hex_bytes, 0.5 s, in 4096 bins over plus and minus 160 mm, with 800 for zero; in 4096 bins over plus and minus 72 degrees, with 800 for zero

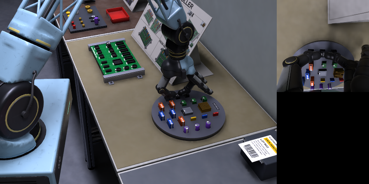R 142 895 1119, 6 100 2, 96 -6 29, 7, tips 0 -17 158, 30 121 160, 0 14 160, -30 117 163. Camera 919, 0 62 79, 100 0 0

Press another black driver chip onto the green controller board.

7F880F69F800800800FFF8008197F48007598708007D67E88007A5849
